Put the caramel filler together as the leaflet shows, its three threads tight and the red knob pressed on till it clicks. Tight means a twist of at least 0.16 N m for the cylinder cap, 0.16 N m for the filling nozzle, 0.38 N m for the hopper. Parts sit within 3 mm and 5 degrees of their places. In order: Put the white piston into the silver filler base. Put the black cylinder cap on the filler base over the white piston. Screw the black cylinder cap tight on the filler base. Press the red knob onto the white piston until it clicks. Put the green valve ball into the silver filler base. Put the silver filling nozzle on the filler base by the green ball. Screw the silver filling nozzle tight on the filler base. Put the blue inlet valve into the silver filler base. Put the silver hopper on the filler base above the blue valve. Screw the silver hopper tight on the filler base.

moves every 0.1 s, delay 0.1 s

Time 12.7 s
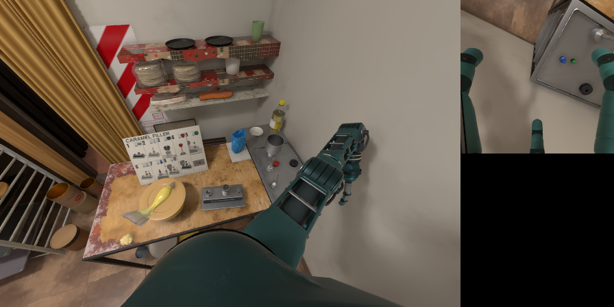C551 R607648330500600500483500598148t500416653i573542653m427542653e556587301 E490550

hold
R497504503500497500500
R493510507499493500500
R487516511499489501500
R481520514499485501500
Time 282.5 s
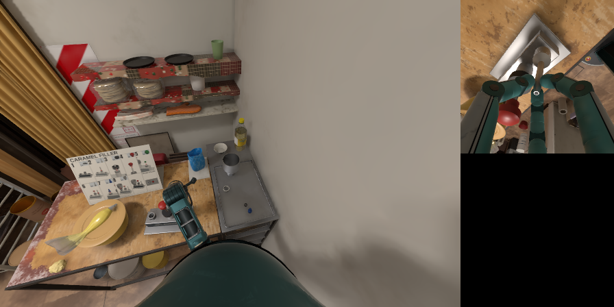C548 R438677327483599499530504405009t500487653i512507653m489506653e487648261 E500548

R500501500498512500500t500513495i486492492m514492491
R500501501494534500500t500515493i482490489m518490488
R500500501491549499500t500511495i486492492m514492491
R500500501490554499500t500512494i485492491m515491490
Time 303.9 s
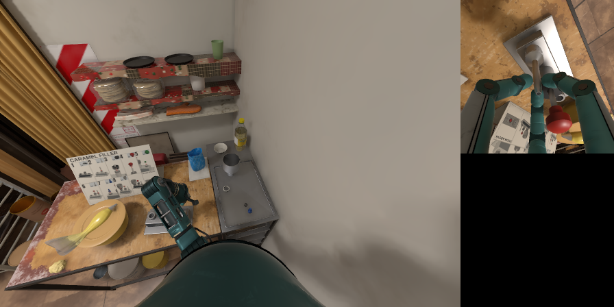C548 R438679328483599499422486439016t500483652i515508653m487508653e475642271 E500548

R500500499507458501500
R501499499509448501500
R501499500510447501500t500502501i497498500m502499501
R501499500510447502500t500504501i495497500m504498501
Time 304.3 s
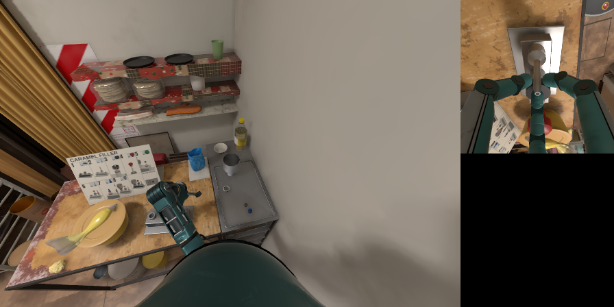C548 R438679327483599498482495402017t500483652i515509653m486508652e482646264 E500548

R501500501509451502500t500505500m504498500
R500500501506470501500t500506500i495497500m506497500
R499500501503489501500t500506499m506497499
R499500500501497501500t500503499i495497498m504498498
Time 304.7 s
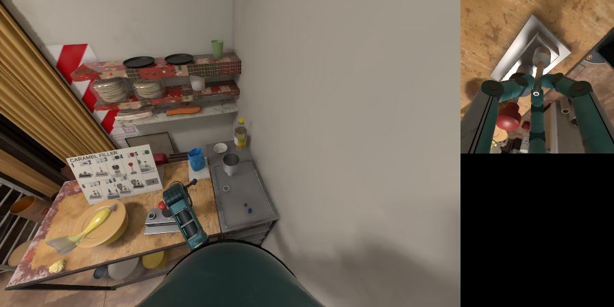C548 R438679327483599499529504404008t500488653i511507654m489506654e487648261 E500548

R500500500499503500500t500508495i487492492m511493492
R500501500495523500500t500513492i480489486m518490487
R500500500492543499500t500511493i484491489m515492490
R499500500491552499500t500511494i484491490
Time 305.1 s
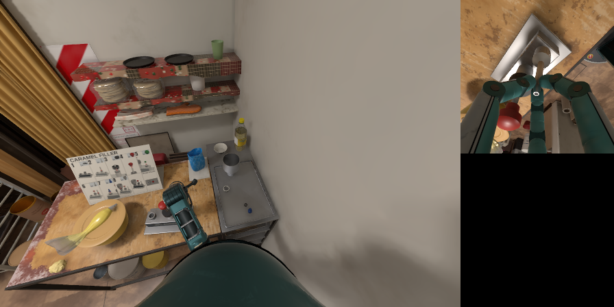C548 R438679327482598498507500400006t500489652i510506652m490506652e485647262 E500548

R499500500491554499500t500513493i483490489m517490489
R499499500491554499500t500514492i481489487m519489487
R499499500491551499500t500511494i484491490m515491490
R499499500494531499500t500504498i494497497m505497497
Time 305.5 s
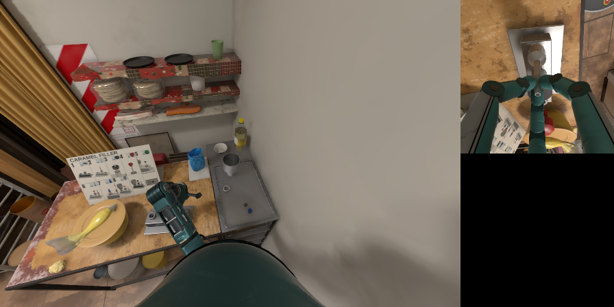C548 R438679328482598499433488426005t500490652i510506652m490506652e476643269 E500548

R499499500498506499500t500499500i501500500m499500500
R499499499503479500500t500498500m499501500
R499499499507457501500t500498500i501501499m498501500
R500500499509448501500t500498500i501501499m498501500
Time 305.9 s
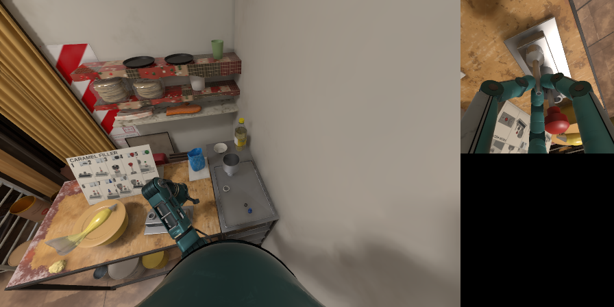C548 R438679327483599499437488423010t500487652i512507653m489506653e478644267 E500548

R501500499509447501500i499499499m503498500
R501500499509447501500i499500500
R500500500509451501500i500500501m505497500
R500500500506469501500i499500500m501499499
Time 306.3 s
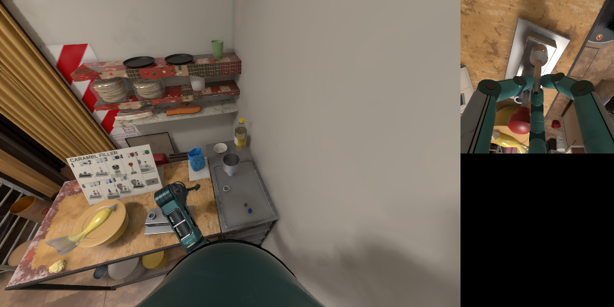C548 R438679327483599498512500401010t500485652i512507652m490506653e486648261 E500548

R500501500502489501500t500505498i492495496m508495495
R500501500501498501500t500511494i484491490m515491489
R500501501500503501500t500513494i483490489m517490489
R500500501496522500500
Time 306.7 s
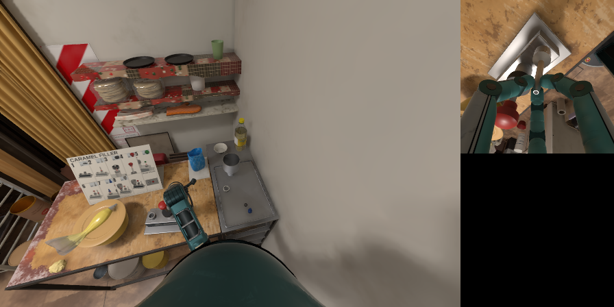C548 R438679327483598499530505405006t500488651i511506652m492505652e487648260 E500548

R500500501492543499500t500512494i483490489m517490488
R500500501490553499500i482490488m518490487
R501500501490554499500t500513493i481489488m519489487
R501500500491554499500
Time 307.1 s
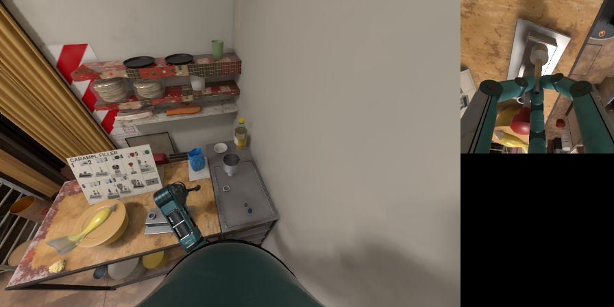C548 R438679327482598498468493406005t500488651i511506652m492504652e480645265 E500548

R501500500491551499500t500509495i485492491m514492491
R501500500494531499500t500503498i495497497m505497497
R501500500498506499500t500499500i501500500m499500500
R500500499503478500500t500498501
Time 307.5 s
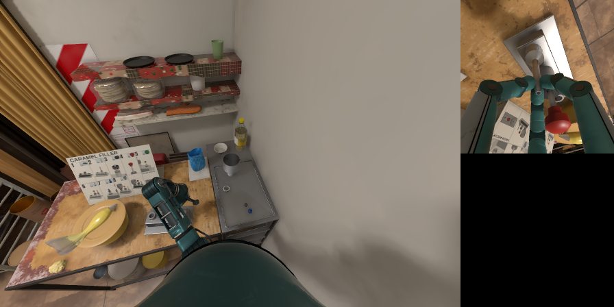C548 R438679328483598499422486440006t500488651i512507652m492505652e475642270 E500548

R500501498507457501500t500498500i501501499m499501499
R500500499509449501500t500498500i501501499m498501499
R500500500510447501500t500501500i497498499m503498499
R500499500510446502500t500507498i489494495m511494495
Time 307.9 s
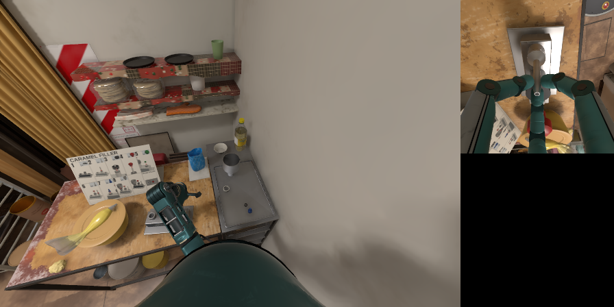C548 R437679327483599498481495402010t500486651i512507652m490506651e482646264 E500548

R500499500509450502500t500513494i482490490m518490489
R500499501507469501500t500514493i481489488m519489487
R500498502503488501500
R500498502501497501500
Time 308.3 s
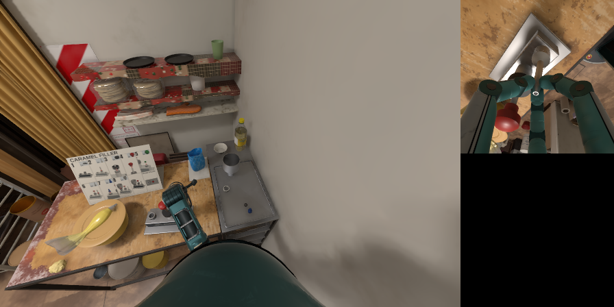C548 R438679327484599499529503404005t500488651i510506651m492505651e487648261 E500548

R501499501501499501500
hold
hold
R501498502496523500500
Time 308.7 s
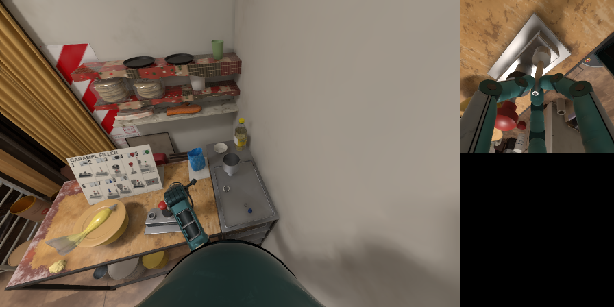C548 R438679327483599499530504405005t500488651i510506651m492505651e488648260 E500548

R501499502492545500500
R501499502491554499500
R501499502491555499500
R501499501491555499500
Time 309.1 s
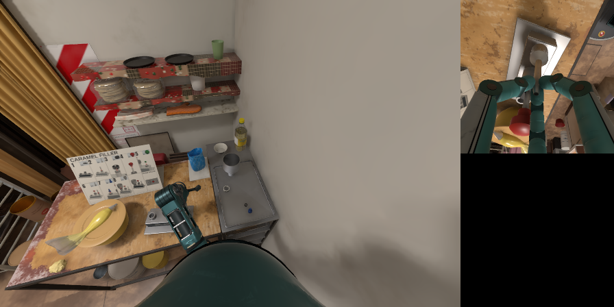C548 R438679327482598499468493405005t500488651i510506651m492505651e481646265 E500548

R502499501491551499500t500510495i487492492m514492491
R502498501494531499500t500503498i495497497m505497497
R502498500498506499500t500499500i500500499m499500500
R501498500503479500500t500498500i501500499
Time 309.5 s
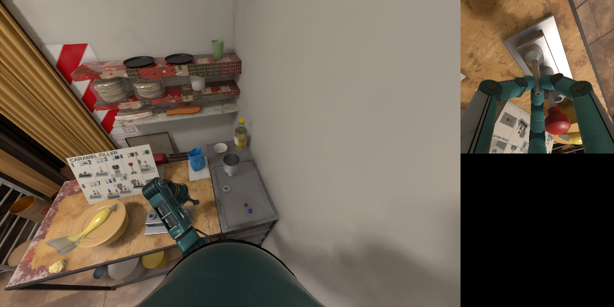C548 R438679327483598499422486439007t500488651i511506652m491505652e476642270 E500548

R501499500507457501500t500498500i501500499m499501499
R502499500509448501500t500498500m499501499
R501500500510447501500t500500502i502501501m499500501
R500500500510446501500t500502501m499501500
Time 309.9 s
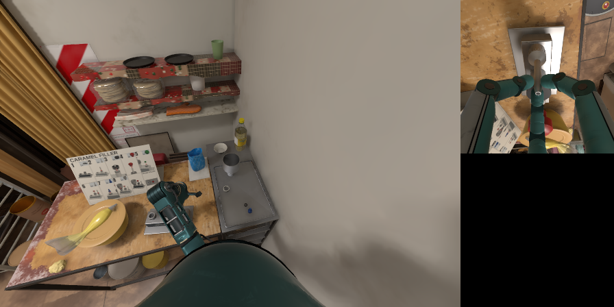C548 R438679328483599498472493404012t500485651i512507651m488507652e482646264 E500548

R500500500509450501500t500503501m499500500
R500500501506469501500t500505500
R500500501503488501500t500505500
R500500500501497501500t500505500
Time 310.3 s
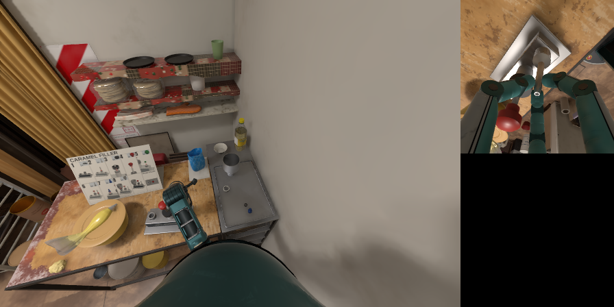C548 R438679328483599499529504404011t500489653i514508652m487507652e487648261 E500548

R500500499499503501500t500502499i497498499m503498499
R500501499496522500500t500505497i492495496m509495496
R500501499492543499500t500508495i489493494m512493494
R500501499491552499500t500509494i490494494m511493493
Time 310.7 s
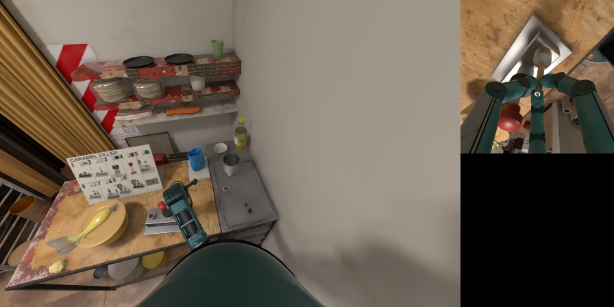C548 R438679328483598499508500400007t500491652i511506651m489507652e484647262 E500548

R500501499491554499500t500511494i489494494m512493493
R500500499490554499500t500512493i487493492m514492491
R499500499491550499500t500510495i490494494m511493493
R499499500495531499500t500503498i496498498m504498498
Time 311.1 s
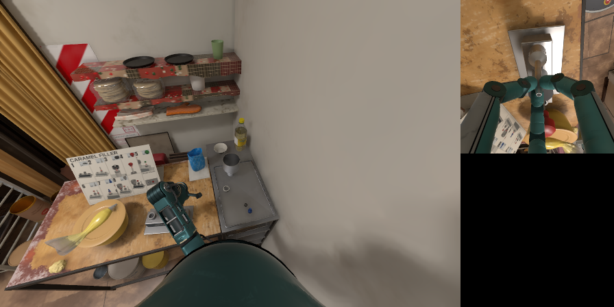C548 R438679328482598499433487427005t500491651i511506651m490506651e476643269 E500548

R499499500498506500500t500499500i501500500m499500500
R499499500503478500500t500498500m499501500
R499499499507457501500t500498500i501501500m498501500
R499500499509449501500t500498500i501501500m498501500
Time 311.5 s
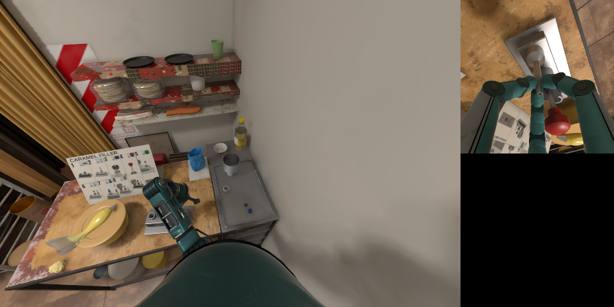C548 R438679328483599499438488423009t500489652i513507651m488507652e478644267 E500548

R500500500510447501500t500499501i502501501m501500501
R500500500509447501500m502499501
R500500500509451501500m503498501
R501500501506469501500m504498500
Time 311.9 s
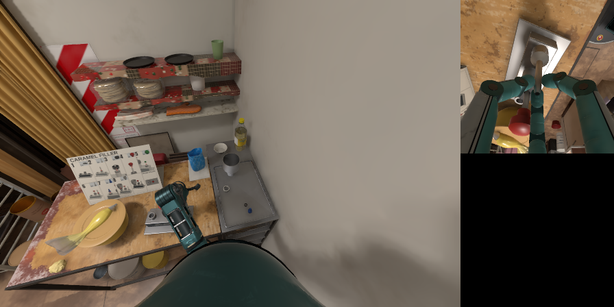C548 R438679328483599498512500401012t500487653i514508652m488507653e486648261 E500548

R501500501503489501500t500499500m505497500
R501500500500498501500t500506497i493496497m508496495
R501500500499503500500t500512494i486492492m515491490
R501501500496522500500t500517491i481489488m520488485
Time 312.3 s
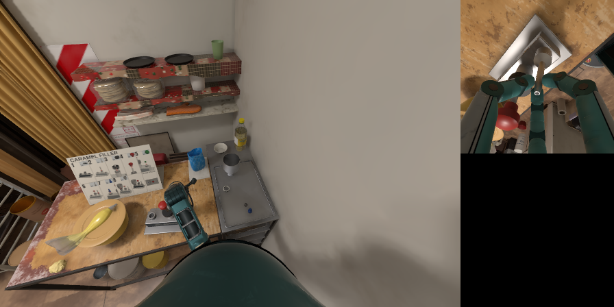C548 R438679328483598499530504405008t500489652i512507651m490506653e487648261 E500548

R501501500492543500500t500515492
R501500500491553499500t500509495i490494494m514492491
R500500499491554498500t500510494i488493493m516491489
R500500499490554499500t500512494i486492492m518490488
